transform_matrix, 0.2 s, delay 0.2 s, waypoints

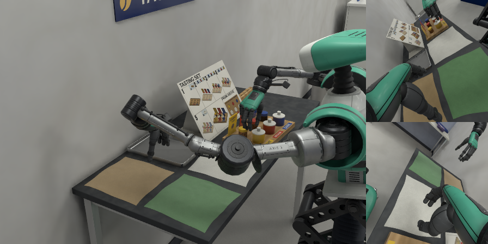R 386 -101 971, 0 0 -100, 31 95 0, 42, tips 15 18 124, 23 75 125, 6 75 125, -10 41 66, -22 39 60. L 596 309 1020, 0 -1 -100, 0 100 -1, 96, tips 15 12 123, 21 -106 124, 4 -106 125, -13 -107 122, -28 -104 102. Base. Camera -7 1342 1676, 40 -81 -42, -90 -43 -3
right matrix: -0.951 0.310 0.002 0.386 0.310 0.951 0.000 -0.101 -0.002 0.001 -1.000 0.971; gripper: 0.042; thumb: 0.015 0.018 0.124; index: 0.023 0.075 0.125; middle: 0.006 0.075 0.125; ring: -0.010 0.041 0.066; little: -0.022 0.039 0.060
left matrix: -1.000 -0.003 0.001 0.596 -0.003 1.000 -0.006 0.309 -0.001 -0.006 -1.000 1.020; gripper: 0.096; thumb: 0.015 0.012 0.123; index: 0.021 -0.106 0.124; middle: 0.004 -0.106 0.125; ring: -0.013 -0.107 0.122; little: -0.028 -0.104 0.102
base: 0.000 0.000 0.000

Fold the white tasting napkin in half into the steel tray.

right matrix: -0.951 0.310 0.003 0.385 0.310 0.951 0.002 -0.103 -0.002 0.003 -1.000 0.972; gripper: 0.043; thumb: 0.015 0.019 0.124; little: -0.021 0.039 0.060
left matrix: -1.000 -0.014 0.002 0.595 -0.014 1.000 -0.005 0.306 -0.002 -0.005 -1.000 1.022
base: 0.020 0.069 -0.045
